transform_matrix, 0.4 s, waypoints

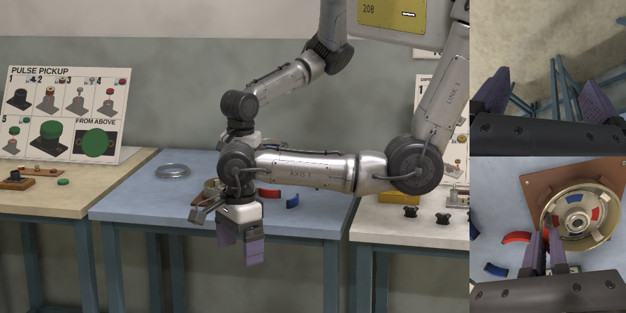R 205 -420 75, 0 0 -100, 71 -71 0, 10. L 449 0 81, 0 0 -100, 0 -100 0, 94. Camera 1120 1227 710, -46 -84 -30, -87 49 -3
right matrix: 0.708 0.706 0.000 0.205 0.706 -0.708 -0.003 -0.420 -0.002 0.002 -1.000 0.075; gripper: 0.010
left matrix: 1.000 0.000 0.000 0.449 0.000 -1.000 0.000 0.000 0.000 0.000 -1.000 0.081; gripper: 0.094

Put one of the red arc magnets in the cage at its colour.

right matrix: 0.708 0.706 0.000 0.205 0.706 -0.708 -0.002 -0.420 -0.001 0.002 -1.000 0.067; gripper: 0.000
left matrix: 1.000 0.001 0.000 0.449 0.001 -1.000 0.000 0.000 0.000 0.000 -1.000 0.081
